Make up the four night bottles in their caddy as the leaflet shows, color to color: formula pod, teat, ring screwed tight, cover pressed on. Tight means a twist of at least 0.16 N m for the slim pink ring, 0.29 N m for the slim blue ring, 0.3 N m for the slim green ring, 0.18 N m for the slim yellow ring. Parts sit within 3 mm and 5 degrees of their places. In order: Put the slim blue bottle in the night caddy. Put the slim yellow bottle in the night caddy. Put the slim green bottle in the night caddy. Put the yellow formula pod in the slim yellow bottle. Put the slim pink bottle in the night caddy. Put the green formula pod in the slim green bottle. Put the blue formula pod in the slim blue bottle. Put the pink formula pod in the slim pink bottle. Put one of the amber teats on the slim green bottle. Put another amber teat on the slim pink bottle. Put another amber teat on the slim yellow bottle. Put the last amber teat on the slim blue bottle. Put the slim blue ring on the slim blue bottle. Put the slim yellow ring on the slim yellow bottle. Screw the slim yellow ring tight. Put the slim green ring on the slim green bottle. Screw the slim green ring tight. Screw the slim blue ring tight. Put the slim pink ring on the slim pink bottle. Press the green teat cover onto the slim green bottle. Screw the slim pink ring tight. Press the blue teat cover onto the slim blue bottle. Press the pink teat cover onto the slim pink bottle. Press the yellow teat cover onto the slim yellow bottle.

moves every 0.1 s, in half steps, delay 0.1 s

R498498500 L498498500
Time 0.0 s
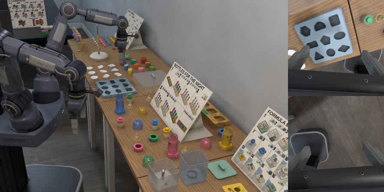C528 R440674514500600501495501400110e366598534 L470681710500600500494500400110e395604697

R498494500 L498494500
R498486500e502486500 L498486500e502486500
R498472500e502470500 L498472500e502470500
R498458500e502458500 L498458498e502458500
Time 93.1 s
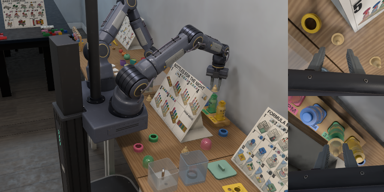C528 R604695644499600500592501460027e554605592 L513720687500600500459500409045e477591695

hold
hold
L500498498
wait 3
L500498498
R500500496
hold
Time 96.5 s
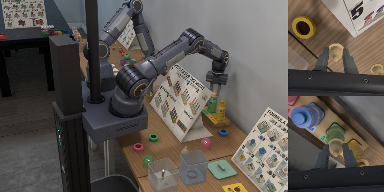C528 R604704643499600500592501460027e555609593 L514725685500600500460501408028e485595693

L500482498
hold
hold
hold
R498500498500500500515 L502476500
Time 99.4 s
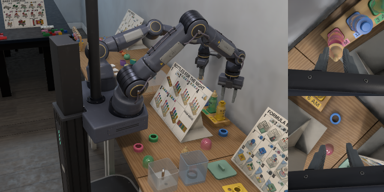C528 R605682585500600500590500456042e549581555 L591696684500600500461500408028e514621674

R411488421500502500500
R400490433
R397494441498502500500
R395494445
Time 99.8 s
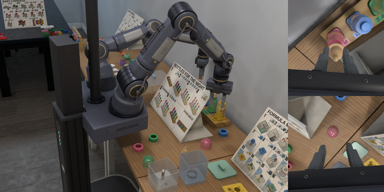C528 R586681569500600501590500456042e536571543 L591696684500600500461500408028e514621674

R402496452500502502500
R409516458500502502500 L498498500
R417544463
R437570473
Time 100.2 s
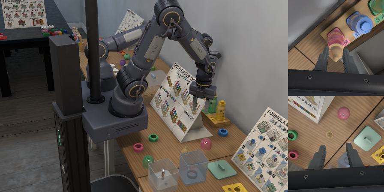C528 R566683559500600501589500454042e522565534 L591696684500600500461500408028e514621674

R456588483500502500500
R471596491
R477598492
R483594492
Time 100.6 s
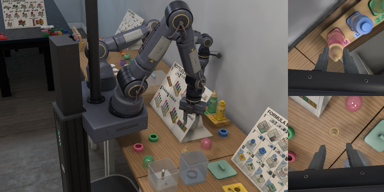C528 R558702556500600501588501453042e532569538 L591696684500600500461500408028e515621674

R489586493
R496566496
R498546498
R498524500
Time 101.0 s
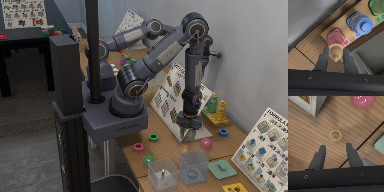C528 R556719555499600501588501453042e549581549 L591696684500600500461500408028e514621674

hold
R498498500
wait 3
R498498502 L496498500
L494498503
